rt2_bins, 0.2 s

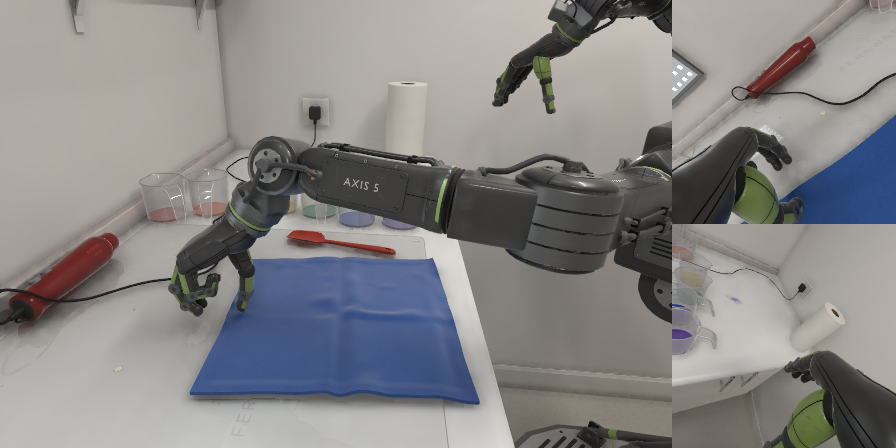R 355 62 1135, 0 0 -100, 100 0 0, 96, tips 15 -12 123, 21 106 124, 4 106 125, -13 107 122, -28 104 102. L 353 746 934, -2 -1 -100, -65 -76 3, 42, tips 16 -18 124, 24 -75 126, 6 -75 125, -10 -40 66, -22 -39 60. Camera -162 945 1281, 72 -56 -40, -61 -79 0

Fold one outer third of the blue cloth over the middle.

0 128 128 128 128 128 128 0 128 128 128 128 128 128 128 128 128 128 128 128 128 128 128 125 125 128 128 128 128 146 127 127 129 128 128 128 128 128 128 128 128 128 128 128 128
